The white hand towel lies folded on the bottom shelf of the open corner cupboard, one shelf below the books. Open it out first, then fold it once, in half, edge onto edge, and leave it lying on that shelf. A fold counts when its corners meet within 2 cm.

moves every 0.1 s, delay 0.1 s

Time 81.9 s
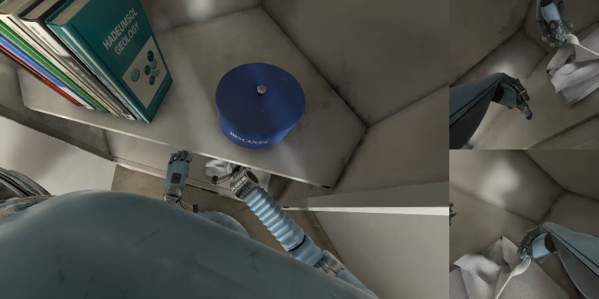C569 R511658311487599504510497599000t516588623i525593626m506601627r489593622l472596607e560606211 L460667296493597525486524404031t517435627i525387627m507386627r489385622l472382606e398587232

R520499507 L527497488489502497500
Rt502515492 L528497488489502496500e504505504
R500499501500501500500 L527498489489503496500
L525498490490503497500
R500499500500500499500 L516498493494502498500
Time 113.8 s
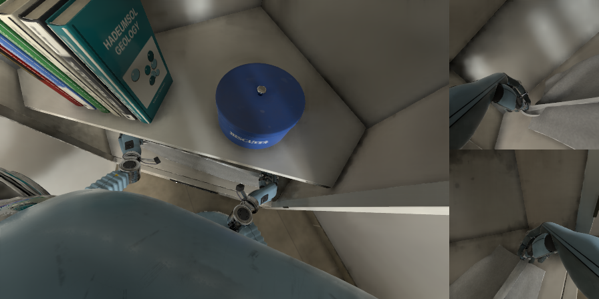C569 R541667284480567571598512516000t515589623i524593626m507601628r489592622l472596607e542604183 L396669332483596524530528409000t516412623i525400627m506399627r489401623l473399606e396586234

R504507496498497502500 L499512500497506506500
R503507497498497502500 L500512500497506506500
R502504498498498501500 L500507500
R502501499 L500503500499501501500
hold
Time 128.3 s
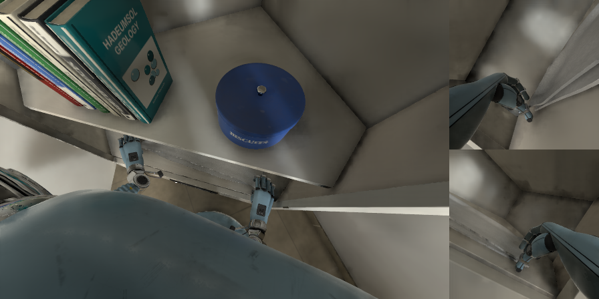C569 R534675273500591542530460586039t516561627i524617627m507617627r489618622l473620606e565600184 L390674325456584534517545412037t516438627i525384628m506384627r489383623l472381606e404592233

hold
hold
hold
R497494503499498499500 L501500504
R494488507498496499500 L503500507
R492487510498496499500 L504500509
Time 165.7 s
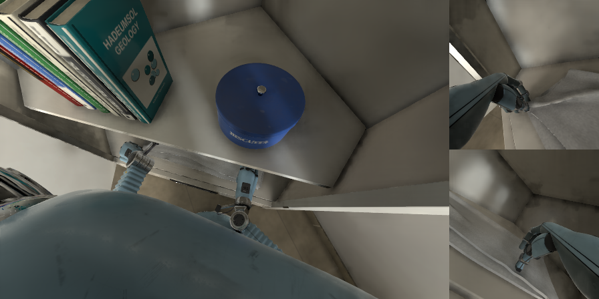C569 R520674293500592539525463589039t516561627i524617627m507617627r489618622l473620606e555606196 L395675319512597519590497457000t516415624i525402626m507403626r489405623l472402606e420599225

L494502503
L493500504
L493500503
L493500503
hold
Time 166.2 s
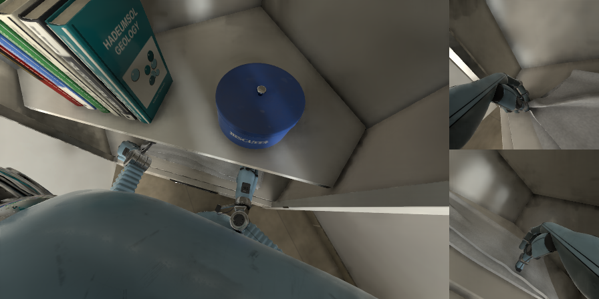C569 R520674293500592539525463589039t516561627i524617627m507617627r489618622l473620606e555606196 L391676321512597519590497457000t516415624i525402626m507403626r489405623l472402606e419599227

hold
hold
hold
L499500499498499501500
L498500498497499502500
L498499498496498502500
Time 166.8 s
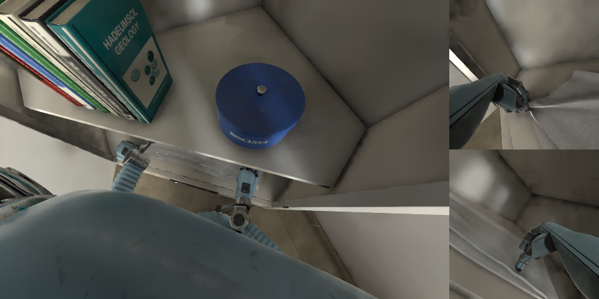C569 R520674293500592539525463589039t516561627i524617627m507617627r489618622l473620606e555606196 L390676321511598518590498458000t516415624i525402626m507403626r489405623l472402606e419599227

L498500497496498503500
L499500498496499503500
L499500498497499502500
L499499499498499501500
hold
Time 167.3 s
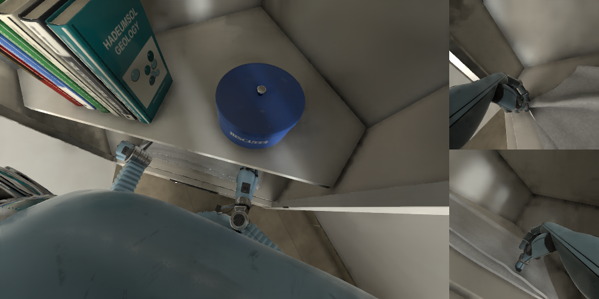C569 R520674293500592539525463589039t516561627i524617627m507617627r489618622l473620606e555606196 L389676320506599511592499460000t516415624i525402626m507403626r489405623l472402606e419600229

hold
hold
L499500501t502488495i498509498m499503499r500498500l500498500
L498500501t501501500i499498500m500494500r500490500l499490501e496499502
L497500501t500516503i499485501m500484501r500481500l499483500
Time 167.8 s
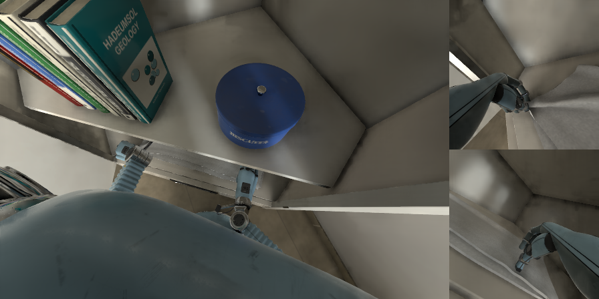C569 R520674293500592539525463589039t516561627i524617627m507617627r489618622l473620606e555606196 L389676320506599511592499460000t516415624i525402626m507403626r489405623l472402606e419600229

L497500501501501500500t501520503i499482501m500483501l500486500
L497500502t501518502i500483500m500486500r500487499l501487499
Lt500509501i500493500m500494500
L498499502t500504501
L498499502t500503499i500501500r500499500
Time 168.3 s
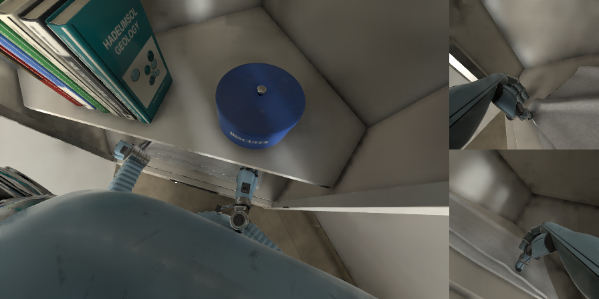C569 R520674293500592539525463589039t516561627i524617627m507617627r489618622l473620606e555606196 L388676320506599512591499459038t516437630i525382627m506383627r489383622l472380606e418599230

L498500501500501500500t500501497
L498500501t500501499
hold
hold
hold
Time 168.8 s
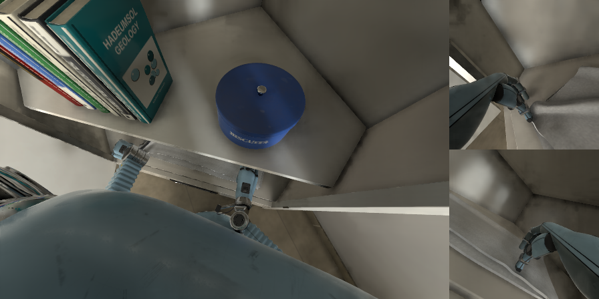C569 R520674293500592539525463589039t516561627i524617627m507617627r489618622l473620606e555606196 L387676321506599511591499459039t516439627i525383627m506383627r489382622l473380606e417599230

L500495500501502501500
L501490500501504502500
L501489500501506503500
L501490501501507504500
L503491502501509505500
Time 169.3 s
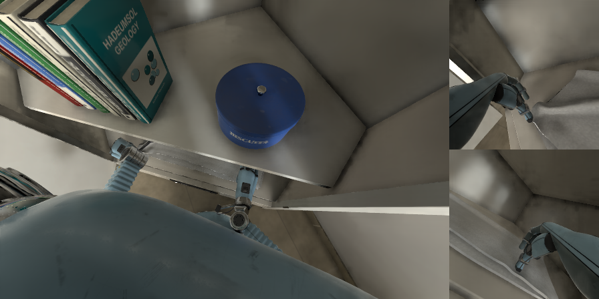C569 R520674293500592539525463589039t516561627i524617627m507617627r489618622l473620606e555606196 L387671321503599513587504451039t516439627i525383627m506383627r489382622l473380606e415597227

L505492502502510506500
L506494502503512508500
L507495501503513509500
L508495501503513509500e497495492
L508495502504513509500e496495493
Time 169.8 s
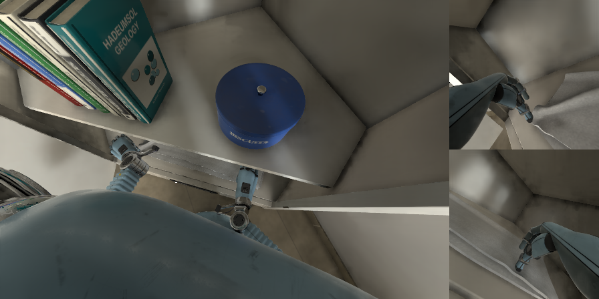C569 R520674293500592539525463589039t516561627i524617627m507617627r489618622l473620606e555606196 L390668323491598518572519434039t516439627i525383627m506383627r489382622l473380606e414595222

L507496502504514510500
L508496502503514510500
L508496501503514509500
L507496501503514509500
L507496502503513509500
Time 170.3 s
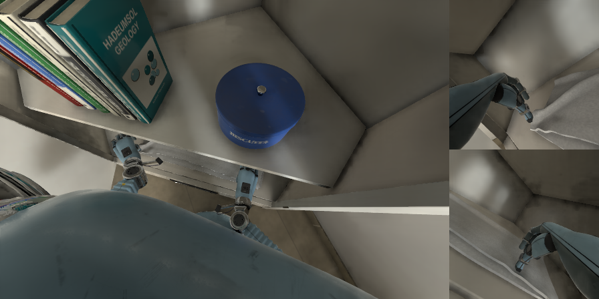C569 R520674293500592539525463589039t516561627i524617627m507617627r489618622l473620606e555606196 L394665324479594528547535419039t516439627i525383627m506383627r489382622l473380606e412593219

L507497501503512508500
L504498500502507505500
hold
hold
L503496490500506503500
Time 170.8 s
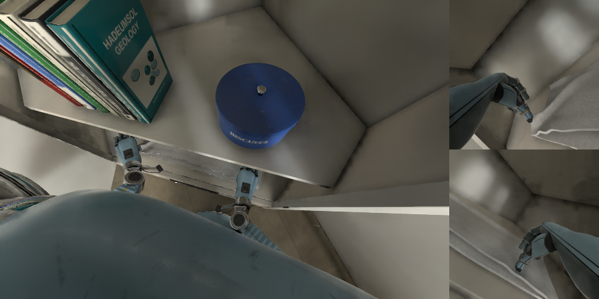C569 R520674293500592539525463589039t516561627i524617627m507617627r489618622l473620606e555606196 L395664325475591534535541416039t516439627i525383627m506383627r489382622l473380606e410592219

L507493480500512507500
L508492476500514508500
L508492476501514507500
L508492475501514507500
L508492475500514508500
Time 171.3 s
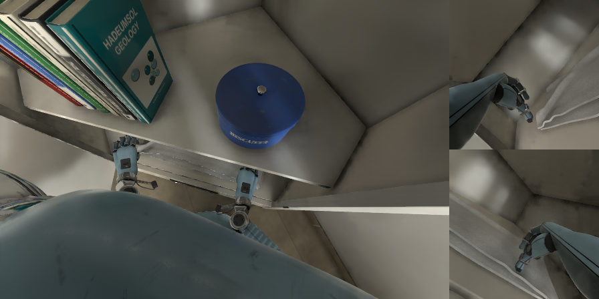C569 R520674293500592539525463589039t516561627i524617627m507617627r489618622l473620606e555606196 L399660314472587540510544411039t516439627i525383627m506383627r489382622l473380606e403584213

L508492476500514508500
L508493478500513507500
L505496486500508504500
L501499495500503501500
hold
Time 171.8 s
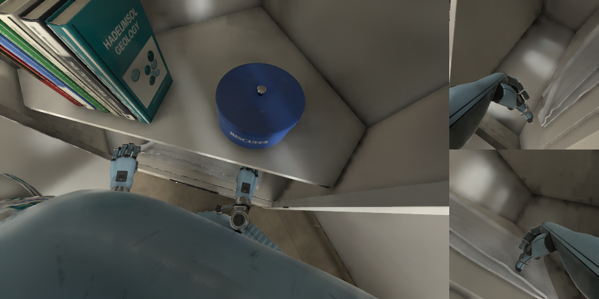C569 R520674293500592539525463589039t516561627i524617627m507617627r489618622l473620606e555606196 L402657304471584546487544411039t516439627i525383627m506383627r489382622l473380606e396574210

hold
hold
R500494500 L500499500
R501488500
R503486498499500500500
R507487495499501499500t500501500
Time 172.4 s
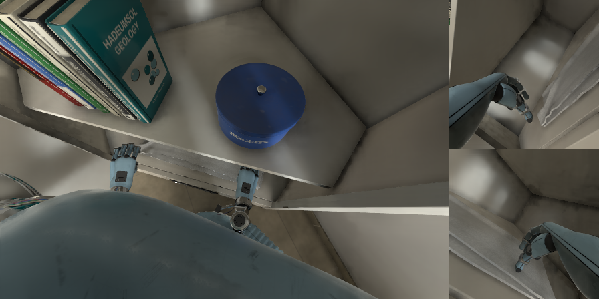C569 R520672293500592538525463589040t516561627i524617627m507617627r489618622l473620606e556606194 L402657304471584546487544411039t516439627i525383627m506383627r489382622l473380606e395573210

R514490489499502497500
R521493484498503496500
R526495479498503495500e515490483
R530496477498504494500e516489482
R531496476497504494500e514488481
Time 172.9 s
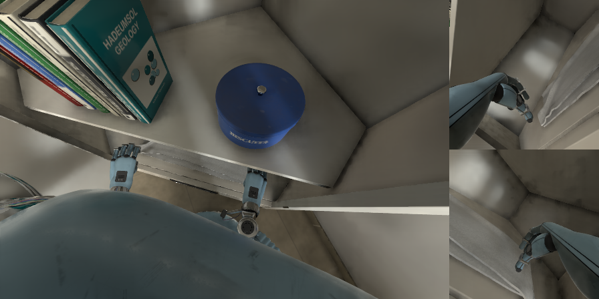C569 R529667285507594535526465590039t516561627i524617627m507617627r489618622l473620606e562602186 L402657304471584546487544411039t516439627i525383627m506383627r489382622l473380606e395573210

R529497477497504494500e512488482
R518498486
hold
hold
hold
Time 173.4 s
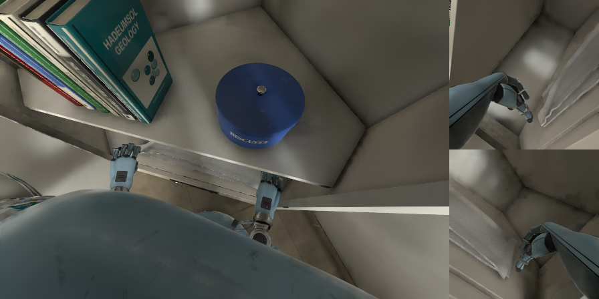C569 R541666276516594531528466590039t516561627i524617627m507617627r489618622l473620606e567597179 L402657304471584546487544411039t516439627i525383627m506383627r489382622l473380606e395573210

R502503500499502499500
R504507499499503499500
R505508499500504499500
R505507500500504499500
R505507499500504499500
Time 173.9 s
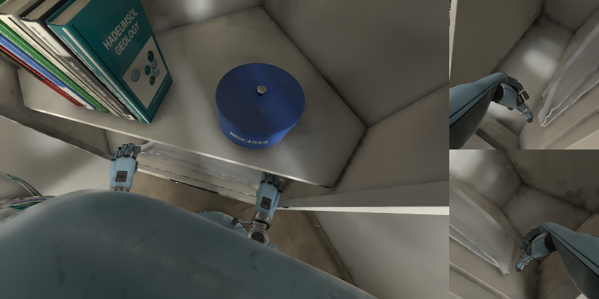C569 R543669276519594529532466588039t516561627i524617627m507617627r489618622l473620606e564599180 L402657304471584546487544411039t516439627i525383627m506383627r489382622l473380606e395573210

R504507499500503499500
R502504499499502499500
R501501500
hold
hold
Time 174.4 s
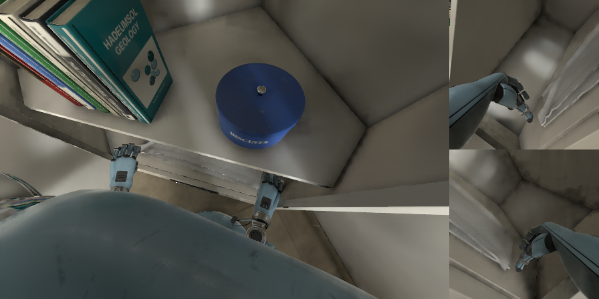C569 R544671276521594528535466588039t516561627i524617627m507617627r489618622l473620606e563599180 L402657304471584546487544411039t516439627i525383627m506383627r489382622l473380606e395573210

R497503501501500501500
R494505502
R493506502
R494506502
R496505502
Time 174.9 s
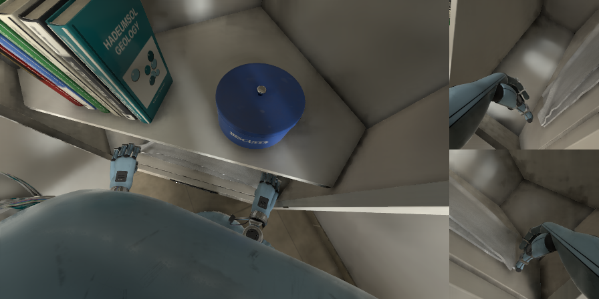C569 R542673276520594529535466587039t516561627i524617627m507617627r489618622l473620606e560601182 L402657304471584546487544411039t516439627i525383627m506383627r489382622l473380606e395573210

R497505501500500501500
R498505500
R499505500
hold
hold
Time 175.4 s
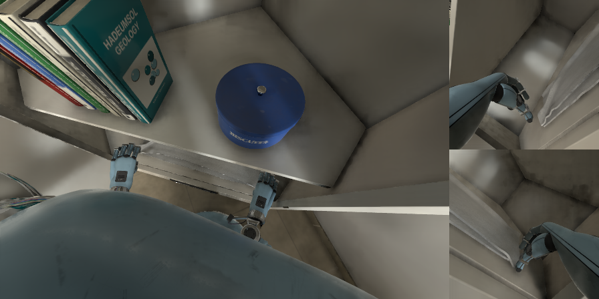C569 R541675277519594529535466587039t516562627i524617627m507617627r489618622l473620606e559602184 L402657304471584546487544411039t516439627i525383627m506383627r489382622l473380606e395573210

R503501499t500499500
R505501499
R505501500t500499500
R505501500
R506500500
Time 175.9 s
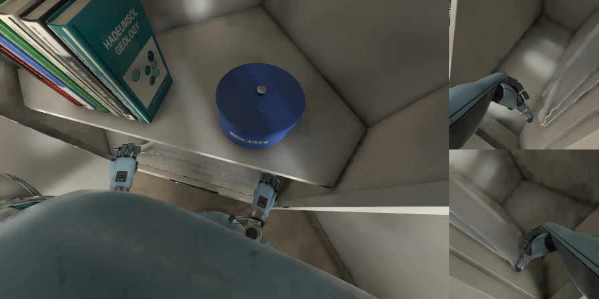C569 R542676277519594529535466587039t516561627i524617627m507617627r489618622l473620606e560601183 L402657304471584546487544411039t516439627i525383627m506383627r489382622l473380606e395573210

R505500499
R505500499
R505500500
hold
hold
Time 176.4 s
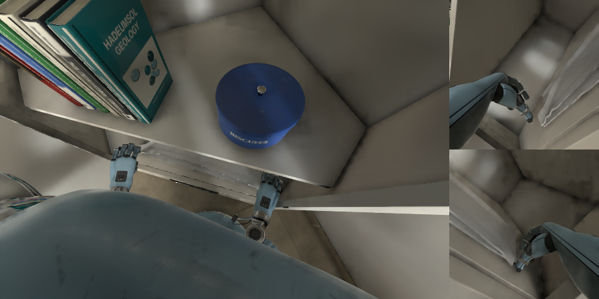C569 R545676277519594529535466587039t516561627i524617627m507617627r489618622l473620606e562601183 L402657304471584546487544411039t516439627i525383627m506383627r489382622l473380606e395573210

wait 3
R501496501
R502493502500499499500
R502494503
R502497505
R502499506
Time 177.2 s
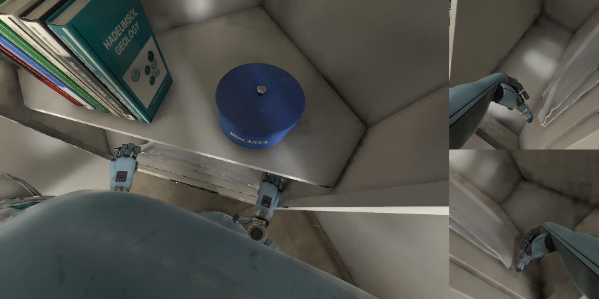C569 R546674278520594529534466588039t516561627i524617627m507617627r489618622l473620606e563600183 L402657304471584546487544411039t516439627i525383627m506383627r489382622l473380606e395573210

R502501505e502502506
R501502504e502502506
R500504503
R499505502
R499505501
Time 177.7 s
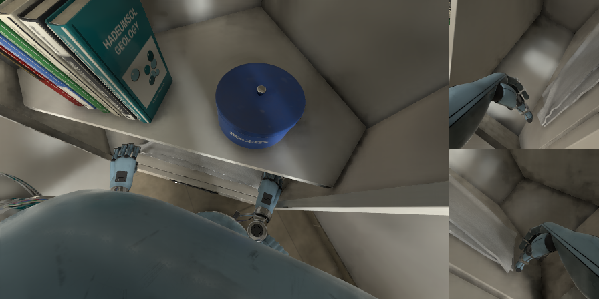C569 R546674280520594529534466588039t516561627i524617627m507617627r489618622l473620606e563601185 L402657304471584546487544411039t516439627i525383627m506383627r489382622l473380606e395573210

R500503500
hold
R500501498
R499501497
R498501496
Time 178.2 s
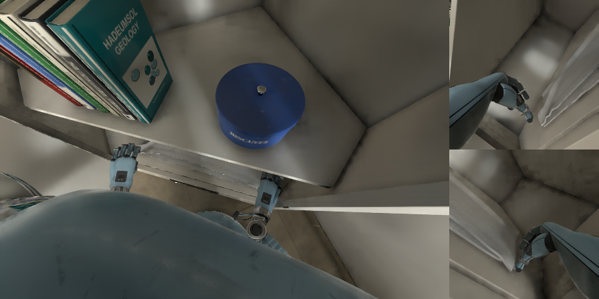C569 R546676280520594529534466588039t516562627i524617627m507617627r489618622l473620606e562601185 L402657304471584546487544411039t516439627i525383627m506383627r489382622l473380606e395573210

R498501495
R498501495
R498501495
R498501496
R498501496
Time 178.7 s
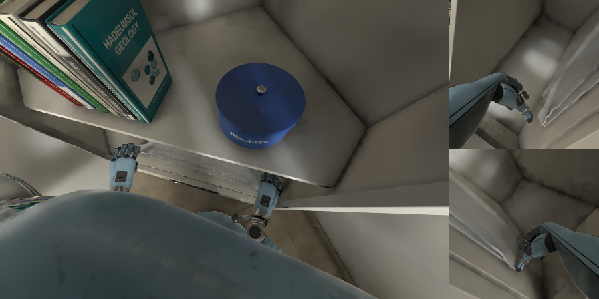C569 R545676278520594529534466588038t516562627i524617627m507617627r489618622l473620606e562601184 L402657304471584546487544411039t516439627i525383627m506383627r489382622l473380606e395573210

R498501495
R498501495
Rt501498500
hold
hold
Rt500498500
hold
Rt500497500
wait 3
R499502498
R498502497500501500500
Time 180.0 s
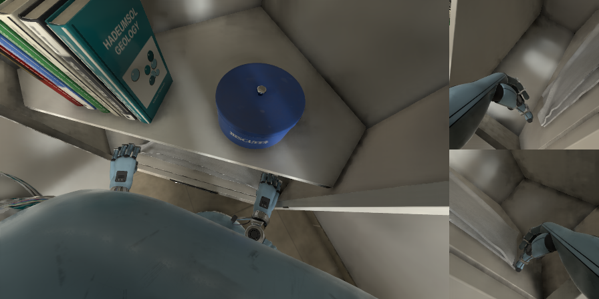C569 R544676276520594529534466588039t516561627i524617627m507617627r489618622l473620606e561601183 L402657304471584546487544411039t516439627i525383627m506383627r489382622l473380606e395573210

R498502497
hold
hold
R499499499
R500496498t499497500
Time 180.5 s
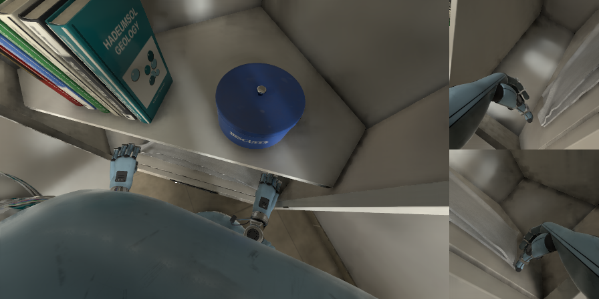C569 R544676276520594529535466587039t516561627i524617627m507617627r489618622l473620606e561601183 L402657304471584546487544411039t516439627i525383627m506383627r489382622l473380606e395573210

R501493499
R502491500t500499500
R503488500t500501500
R504486500
R504484500
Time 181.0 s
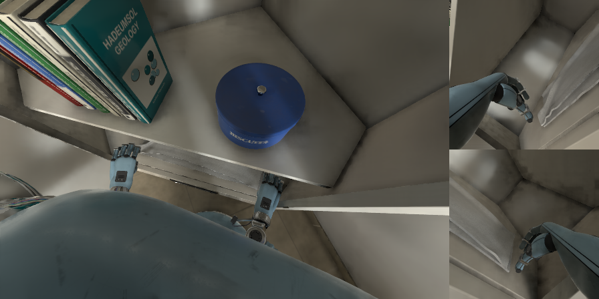C569 R545670275520594528535466587040t516560627i524617627m507617627r489618622l473620606e563599180 L402657304471584546487544411039t516439627i525383627m506383627r489382622l473380606e395573210

R505485500e509494495
R503490500500500500500e507496499
Re503499500
hold
hold
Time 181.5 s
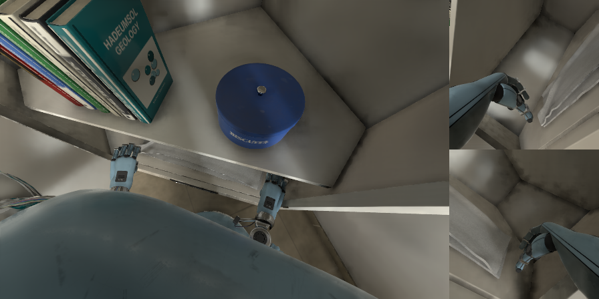C569 R546666275520594528535466587040t516560627i524617627m507617627r489618622l473620606e565598179 L402657304471584546487544411039t516439627i525383627m506383627r489382622l473380606e395574210

hold
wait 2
R494492494495500503500 L503496495500499499500
R489483487490500506500 L506493489
R487480485488500507500 L508491487500499499500
R487481486488500507500 L508492488499498499500
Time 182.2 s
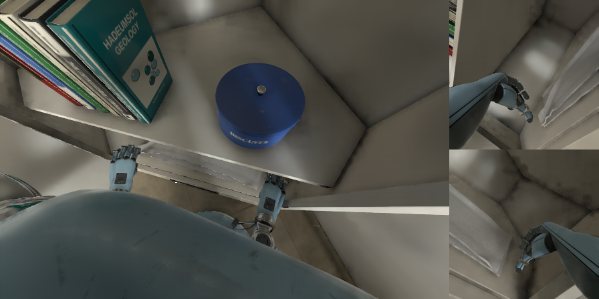C569 R542660271513598517537480591040t516561627i524617627m507617627r489618622l473620606e566594173 L404654300471584546489544411039t516439627i525383627m506383627r489382622l473380606e396571207

R487481486489500508500 L507492488499498499500
R487481485489500508500 L507491488500499499500
R487481485489500507500 L508491488500499499500
R487482486489500506500 L507492489500499499500
R492489492493500504500 L504495493500499499500
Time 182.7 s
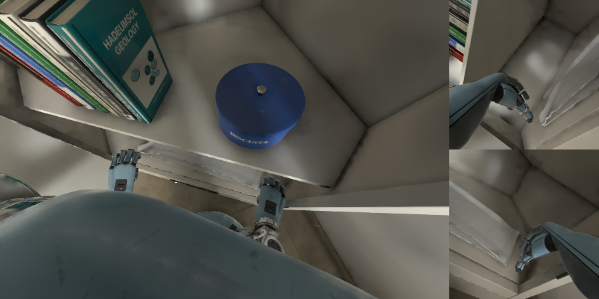C569 R534650262499600495538505592040t516561627i524617627m507617627r489618622l473620606e567592169 L408650294472585544492543410039t516439627i525383627m506383627r489382622l473380606e398567200

hold
hold
hold
hold
hold
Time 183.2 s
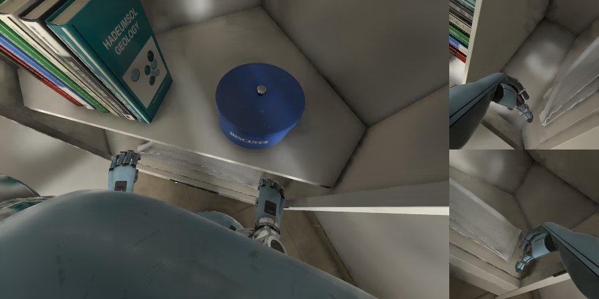C569 R533649261498600493538507592040t516561627i524617627m507617627r489618622l473620606e567592169 L408649293472585544493543410039t516439627i525383627m506383627r489382622l473380606e398567199

hold
hold
hold
hold
